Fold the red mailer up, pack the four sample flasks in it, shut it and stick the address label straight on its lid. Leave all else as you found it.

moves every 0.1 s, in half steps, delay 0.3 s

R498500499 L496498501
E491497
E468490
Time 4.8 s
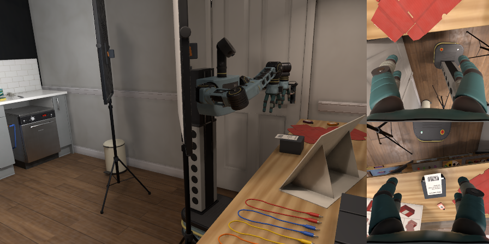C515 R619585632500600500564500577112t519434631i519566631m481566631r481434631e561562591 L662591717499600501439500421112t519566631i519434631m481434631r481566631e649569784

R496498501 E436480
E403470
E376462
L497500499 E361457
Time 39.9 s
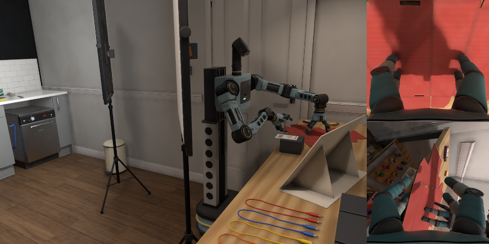C515 R672632716580547538543412518063t519460631i519540631m481540631r481456631e577624639 L711640686500600498599500488112t519566631i519433631m481433631r481566631e684583758

R518468497r500510500
R522472497r500512500 Li500501501
R526476496r500513500 Lt500499501
R530478497r500514500
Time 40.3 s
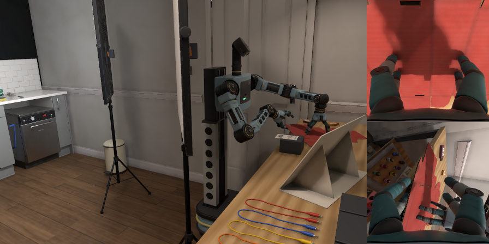C515 R674626716580547538543412518063t519460631i519540631m481540631r481454631e581622639 L711640686499600498599501488112t519565631i519434631m481433631r481566631e684583758

R532482494r500515500
R532486494r500515500
R532490494r500515500
R532492494e525486499 L499510502r500497501
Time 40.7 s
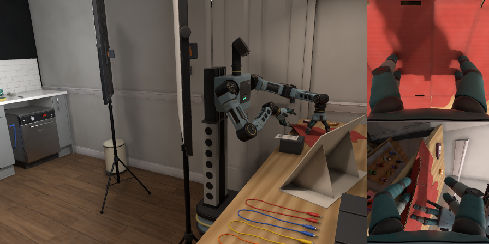C515 R678623715580547538543412518063t519460631i519540631m481540631r481456631e585621640 L711640686499600498599501488112t519566631i519434631m481434631r481566631e684583758

R530494495r500514499e522486497
R528496496
R522500497r500512499
R518502499 Lm500502501
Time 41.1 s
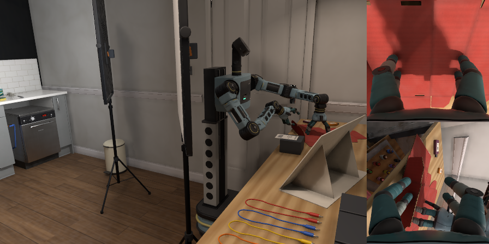C515 R683621714580547538544412518063t519460631i519540631m481540631r481460631e589619640 L711640686499600499599501488112t519566631i519434631m481434631r481566631e684583758

R514502498r500507500
R510502499r500505500 Lt500499500
Rr500502500 Li500500499
Rr500501500
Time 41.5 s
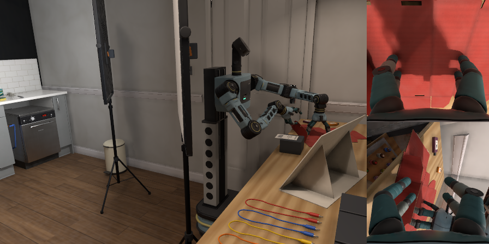C515 R686621714580547538543412518063t519460631i519540631m481540631r481466631e591618640 L711640686500600498599500488112t519566631i519434631m481434631r481566631e684583758

Rr500500501
R502502499r500499501
Rr500498501 Lr500497502
Rr500497500
Rr500496500 Li500499501
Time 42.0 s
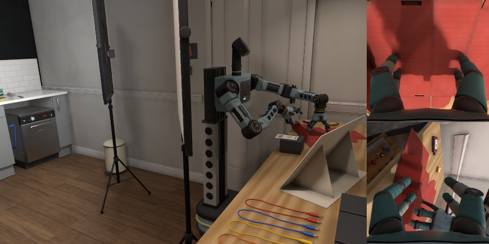C515 R687621714580547538543412518063t519460631i519540631m481540631r481466631e591617640 L711641686500600498599500488112t519566631i519434631m481434631r481566631e684583758

Rr500495500
Rr500494500 Lt500498501
Rr500494500
R500502500r500493500
R497500503500502500500 Lt500499501r500497501
